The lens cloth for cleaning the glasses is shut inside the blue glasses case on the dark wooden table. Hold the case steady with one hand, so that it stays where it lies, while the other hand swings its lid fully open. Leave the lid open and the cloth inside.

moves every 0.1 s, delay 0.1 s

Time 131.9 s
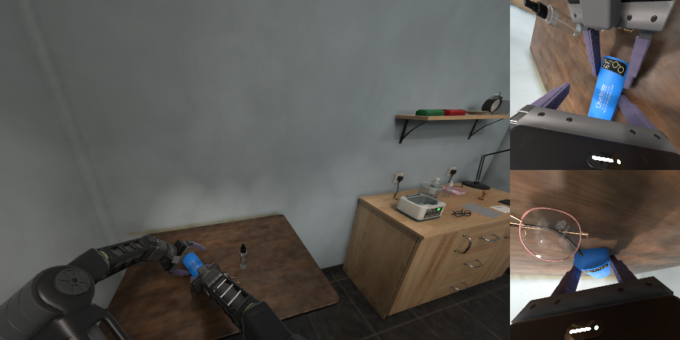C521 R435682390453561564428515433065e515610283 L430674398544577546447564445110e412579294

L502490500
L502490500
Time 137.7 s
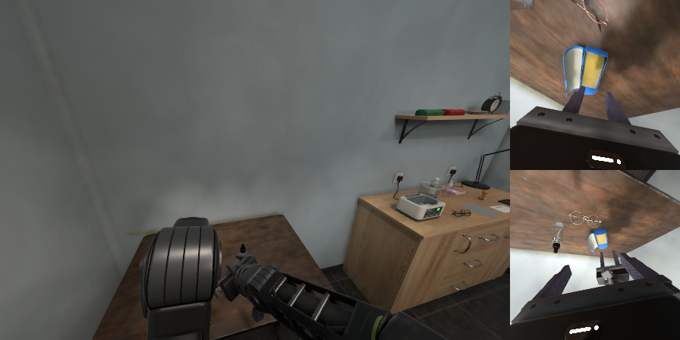C521 R475631351452560564428515432110e554554243 L428662386465585540429504429036e481556296

R526483467 L496531498
R526483466 L497528499
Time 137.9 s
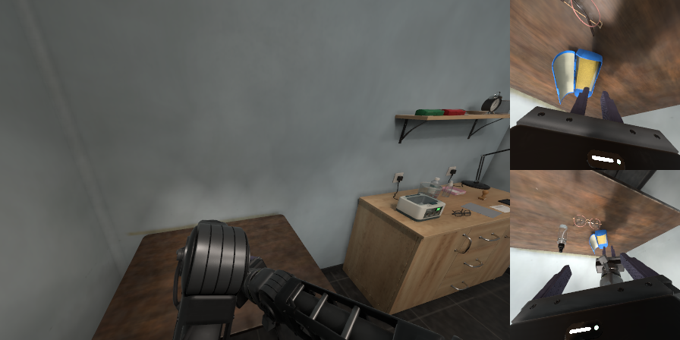C521 R481627344452560564428515432110e561553235 L427669385461584538430500428028e483559302

R526482467 L499522500
R527481468 L500517500
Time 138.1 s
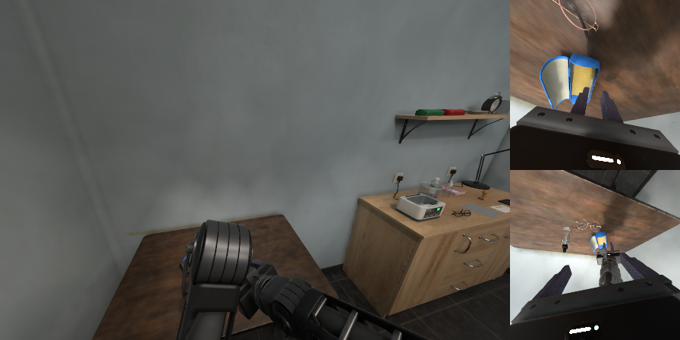C521 R487623337452560564428515432110e567552226 L427676385461584538430500428028e484561306

R525482470 L500514499
R515489481 L501511499
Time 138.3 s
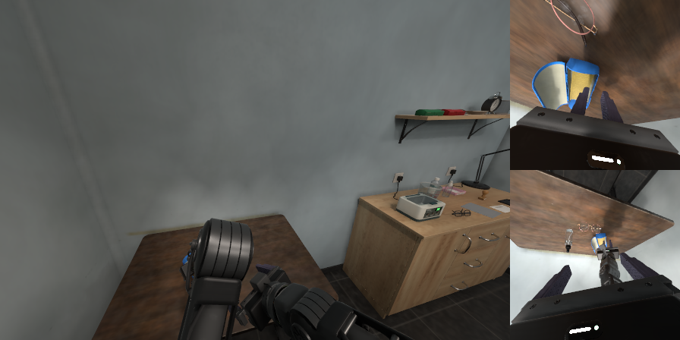C521 R493619330453560565428515433110e570552217 L426680385461584538430500428028e484563309

R504496493 L501508499500500500472
hold
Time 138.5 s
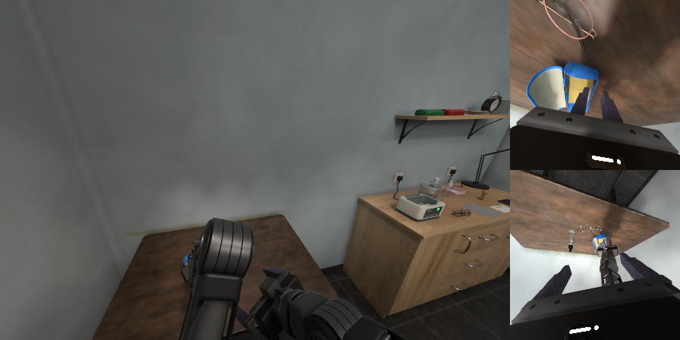C521 R495617327452560564428515432110e570552215 L427682385461584538430500428028e485564310

L500500500
hold
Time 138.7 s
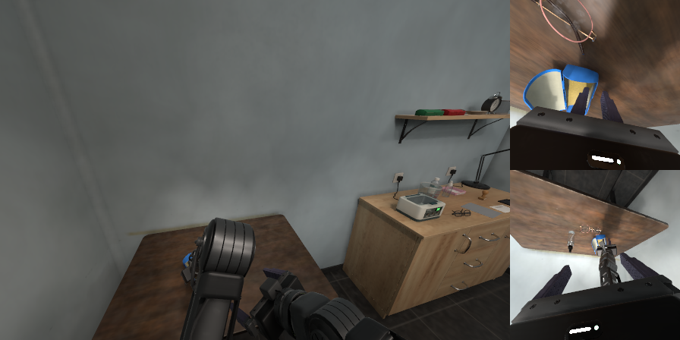C521 R495617327452560564428515432110e570552214 L427683385461584538430500428028e485564310

hold
hold
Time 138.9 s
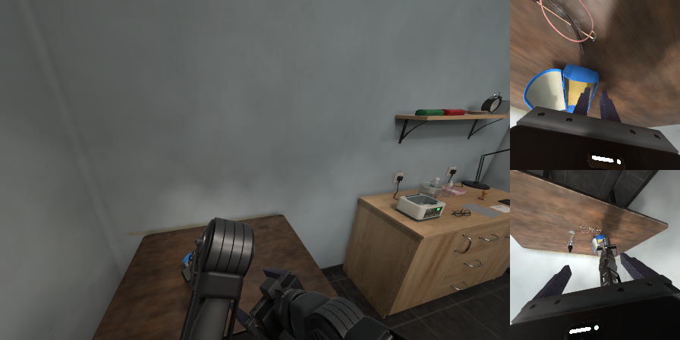C521 R495617327452560564428515432110e571552215 L427683385461584538430500428014e484564310

hold
hold
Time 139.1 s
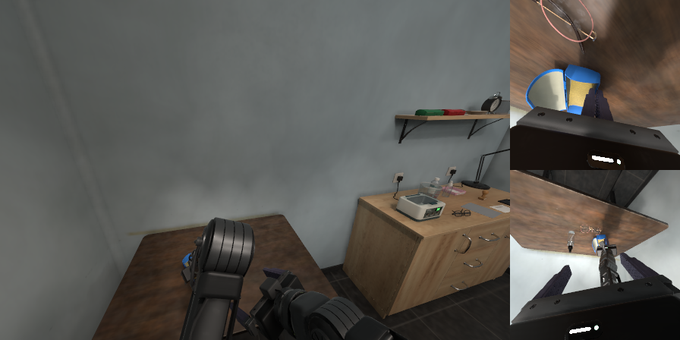C521 R495617327452560564428515432110e570552215 L427683385461584538430500428002e484564310

hold
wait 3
L497500506500505500500
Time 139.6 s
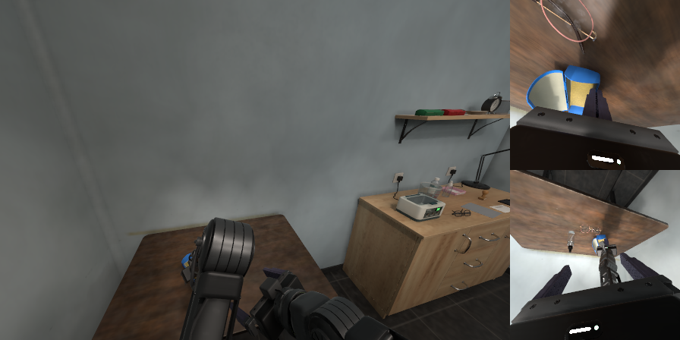C521 R495617327452560564428515432110e571552215 L427683385461584538430500428002e485564310

L493500515500510500500
L489501523500515500500
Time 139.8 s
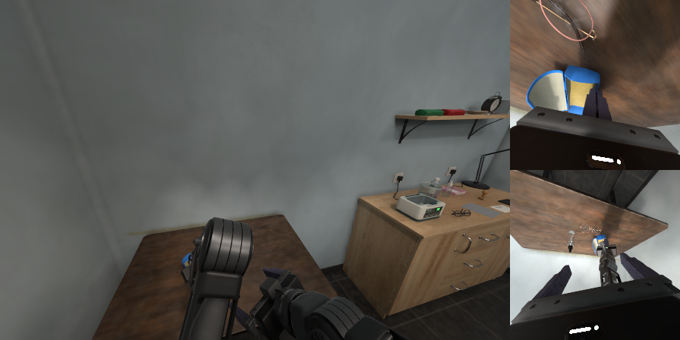C521 R495617327452560564428515432110e570552215 L426683388463584540427500432002e479564312

L487501528500518500500
L487500527501518499500
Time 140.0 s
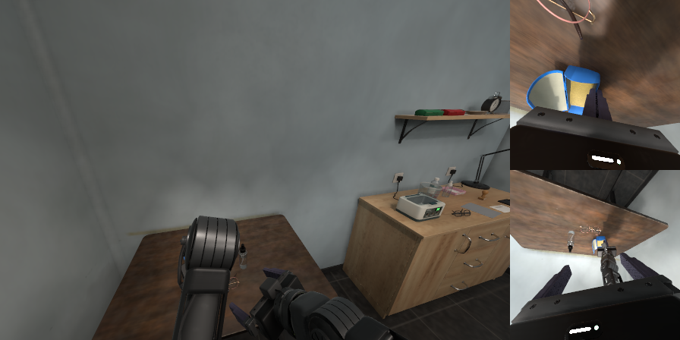C521 R495617327452560564428515432110e570552215 L423683394468584544419499442002e469564314

L488500526501516499500
L488499525501515500500
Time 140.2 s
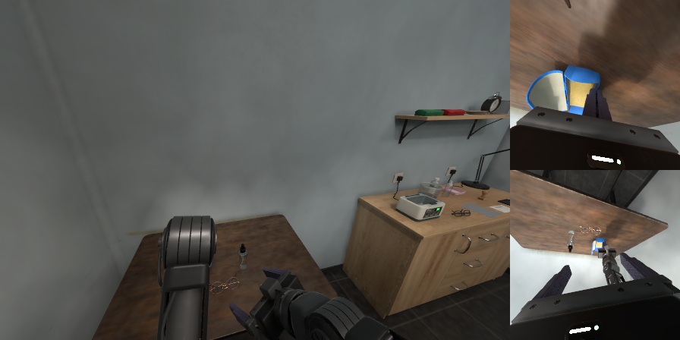C521 R495617327452560564428515432110e570552215 L421683400474584548412500453002e458565314

L488499524501515500500
L489499525501515500500e463513503
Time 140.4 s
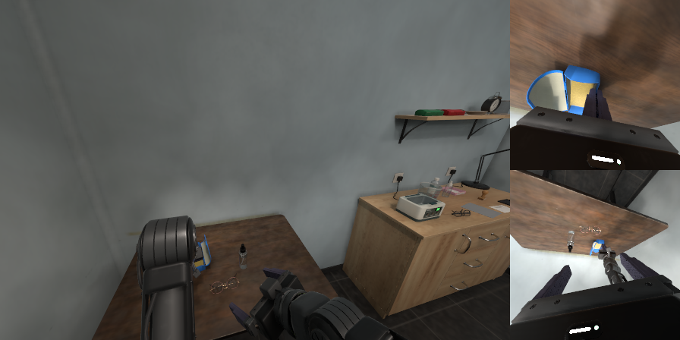C521 R495617327452560564428515432110e571552215 L418683405480584550407499463002e449567314

L489499525501514500500e470515505
L489499528501516500500e469520507
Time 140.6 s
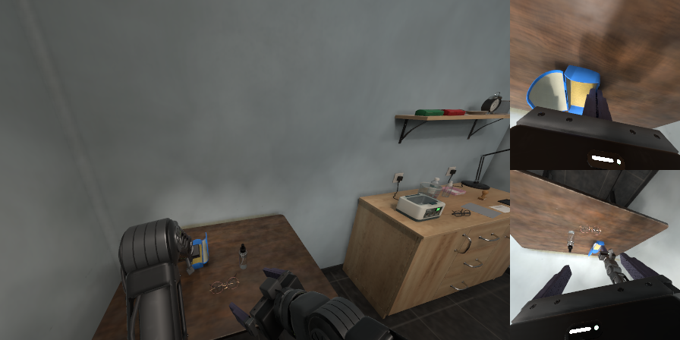C521 R495617327452560564428515432110e571552215 L416683411485584552404499474002e443570315

L488499534501520500500
L487499538501523499500
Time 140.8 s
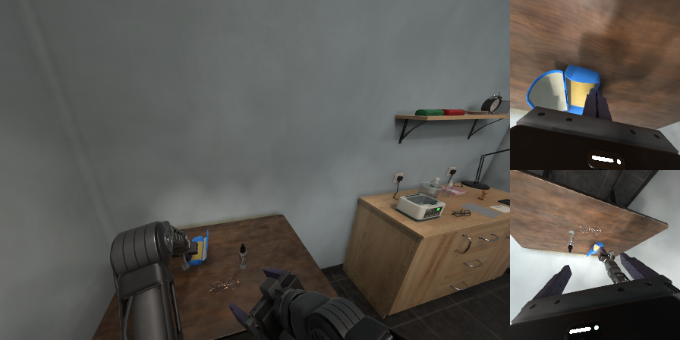C521 R495617327452560564428515432110e571552215 L413683418492584553401499487002e435576318

L485499539501523499500
L486498536501521500500
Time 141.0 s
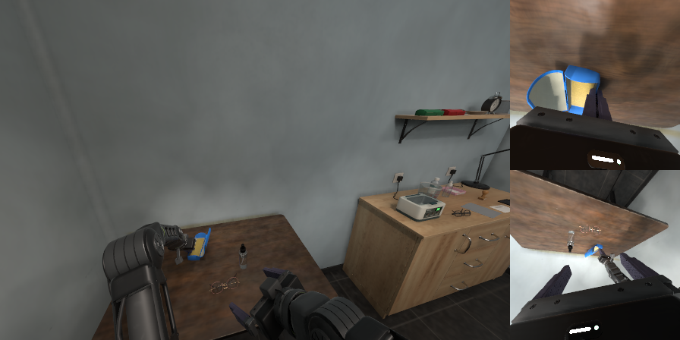C521 R495617327452560564428515432110e571552214 L410683427502584554400500505002e428585321

L489498533501518500500
L492499526502514500500
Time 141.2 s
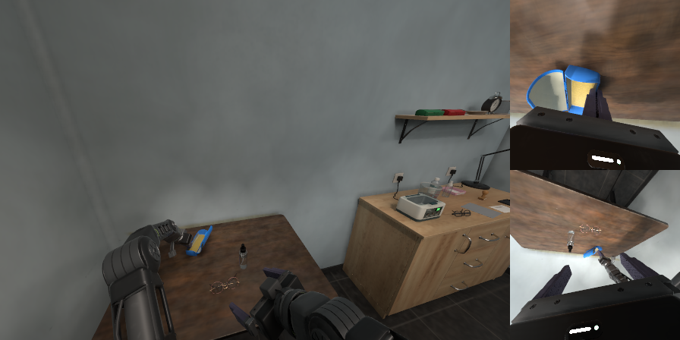C521 R495617327452560564428515432110e571552214 L407683435511584553402500520002e425596326

L495500519501510500500
L497500511501506500500
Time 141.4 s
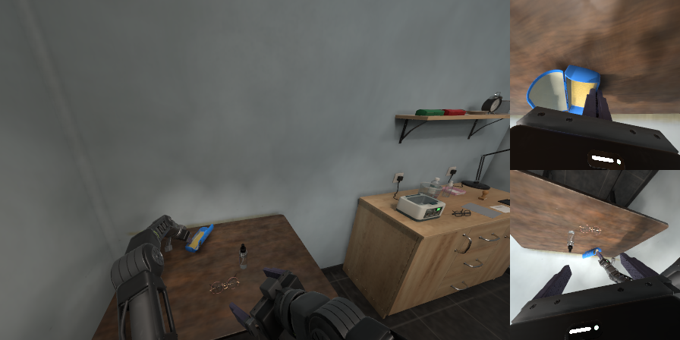C521 R495617327452560564428515432110e571552214 L406683440516584552405500530002e425605330

L500500504
hold
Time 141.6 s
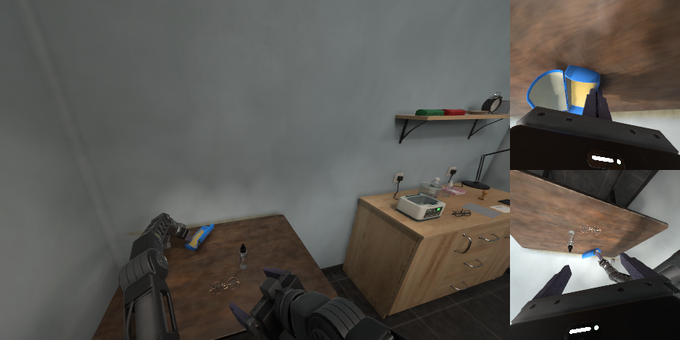C521 R495617327452560564428515432110e571552214 L405683442518584551406500534002e425607331

hold
L501500499500500500522
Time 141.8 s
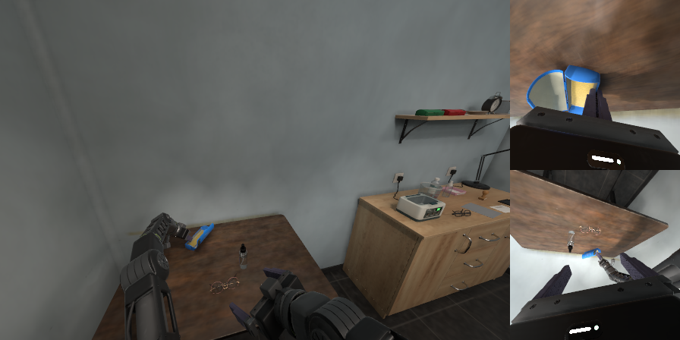C521 R495617327452560564428515432110e571552214 L405683442518584551406500534002e425607331

hold
hold
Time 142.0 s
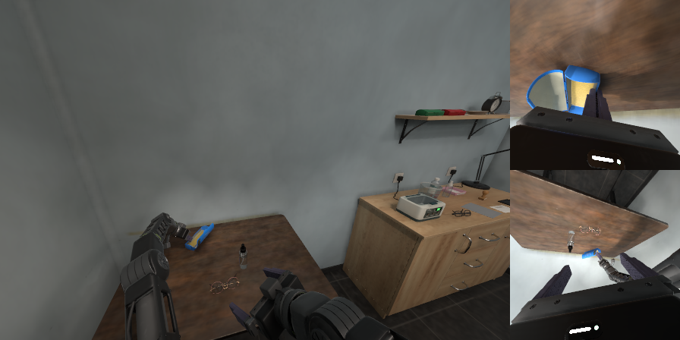C521 R495617327452560564428515432110e571552214 L405683442518584551406500534002e425608331

hold
hold
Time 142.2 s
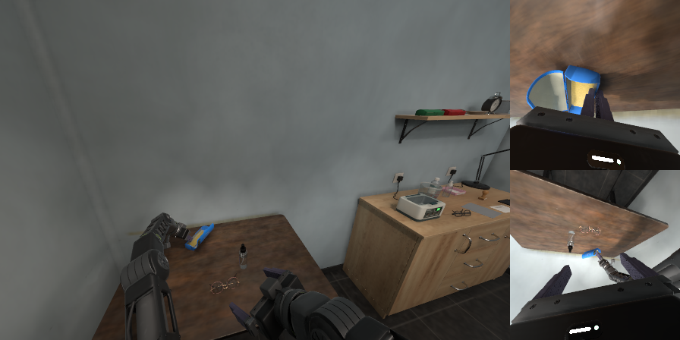C521 R495617327452560564428515432110e571552214 L405683442518584551406500534015e425608331

hold
hold
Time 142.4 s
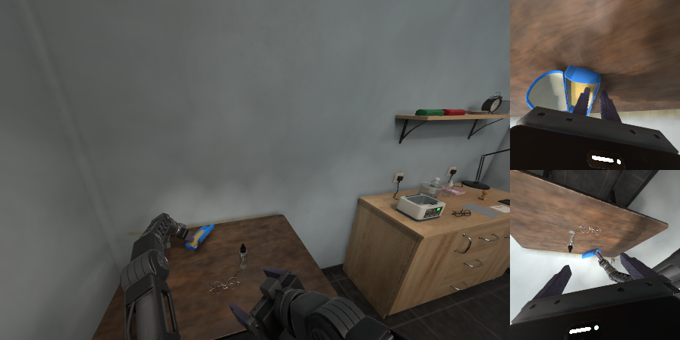C521 R495617327452560564428515432110e571552214 L405683442518584551406500534024e425607331

hold
hold
L500493499
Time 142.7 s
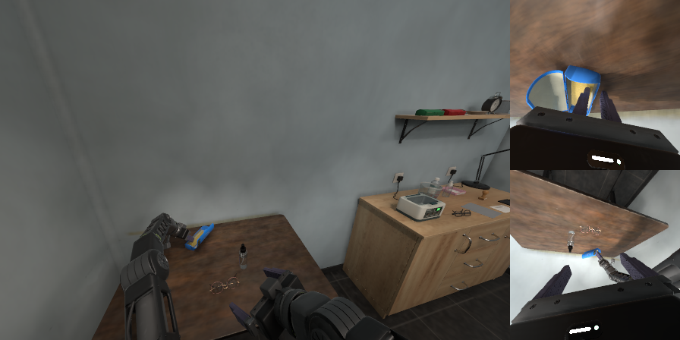C521 R495617327452560564428515432110e571552214 L405683442518584551406500534024e425607331

L500485498
L499476494
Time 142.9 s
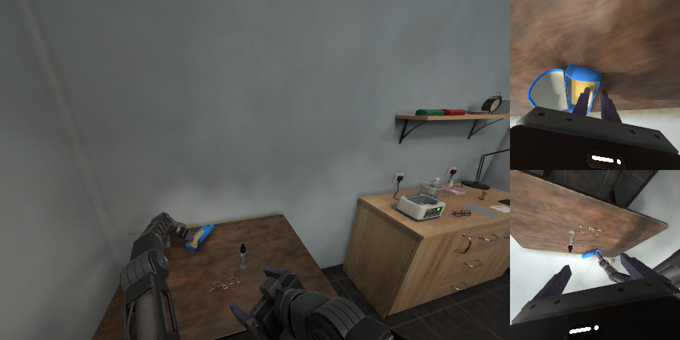C521 R495617327452560564428515432110e571552214 L405680442518584551406500533024e425606330

L497468489500500500540
L494461485500500500540
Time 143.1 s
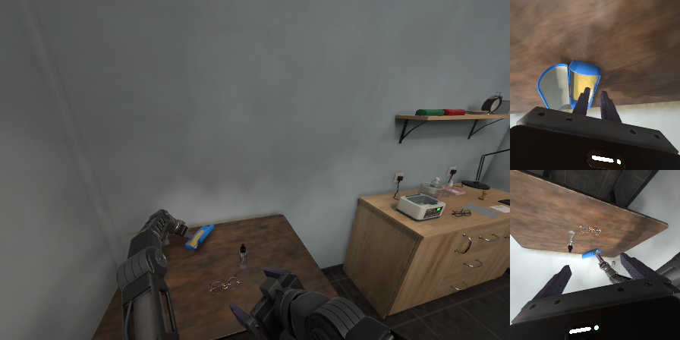C521 R495617327452560564428515432110e571552214 L404673440518584552406500533024e425601328

L494458482500500500540
L495457479500501500540
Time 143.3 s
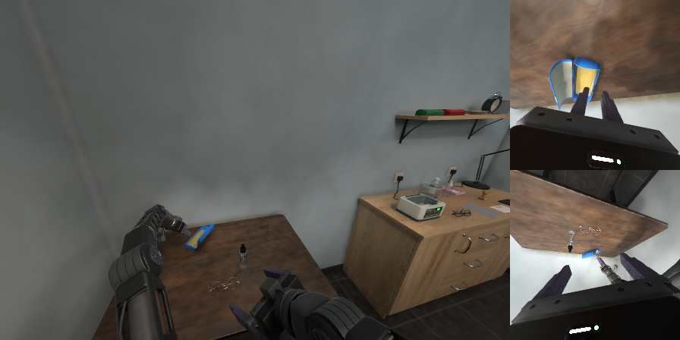C521 R495617327452560564428515432110e571552214 L403664437518584552406499533037e424594324

L497458474500501499540
L498463474500500499540
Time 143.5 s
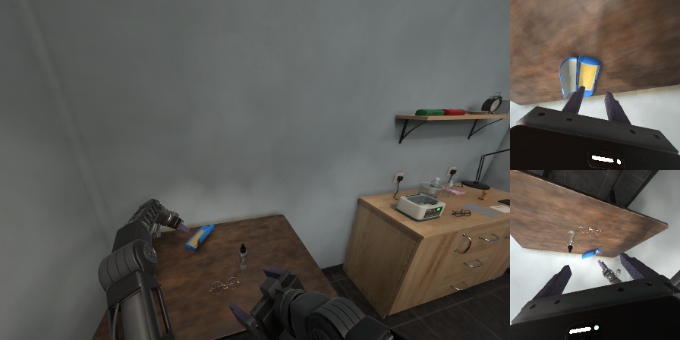C521 R495617327452560564428515432110e571552214 L402655431518583552406500534055e424587319

L500470477500500500540
L501481485499500500540
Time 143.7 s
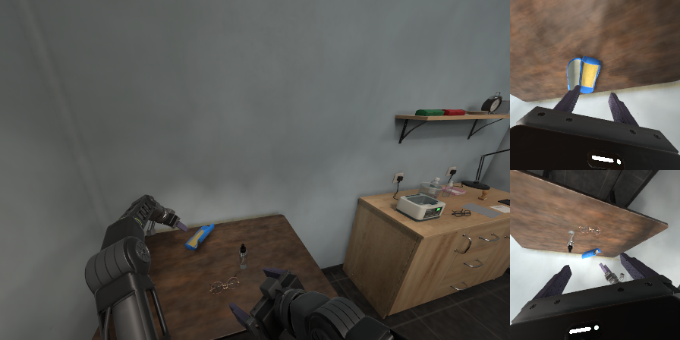C521 R495617327452560564428515432110e571552214 L402648426518583552406499533073e425581315

L500492494499500500537
hold
